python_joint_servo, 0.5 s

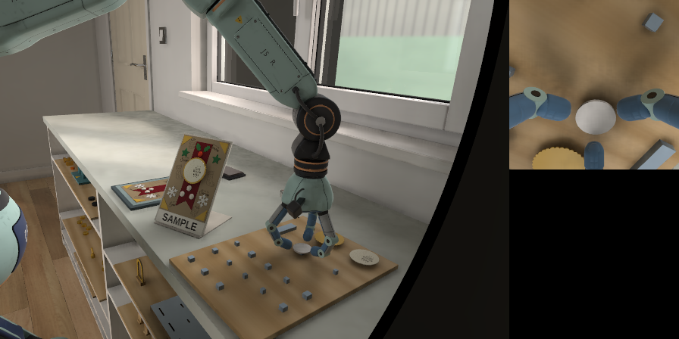R joints 29 51 79 6 43 -127, 494 -295 22, 0 0 -100, -6 100 0, 44, tips 0 -30 132, 26 15 132, -26 15 132. Torso joints 258. Base. Camera 60 -740 373, 55 78 -31, 83 -56 4
arm.servo_j([0.510, 0.895, 1.373, 0.111, 0.744, -2.215])
arm.gripper.move(0.044)
arm.move_thumb(0.000, -0.030, 0.132)
arm.move_index(0.026, 0.015, 0.132)
arm.move_middle(-0.026, 0.015, 0.132)
torso.move(0.258)
base.move(0.000, 0.000, 0.000)

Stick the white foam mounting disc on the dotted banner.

arm.servo_j([0.509, 0.904, 1.373, 0.112, 0.733, -2.215])
arm.gripper.move(0.038)
arm.move_thumb(0.000, -0.024, 0.132)
arm.move_index(0.022, 0.013, 0.132)
arm.move_middle(-0.022, 0.013, 0.132)
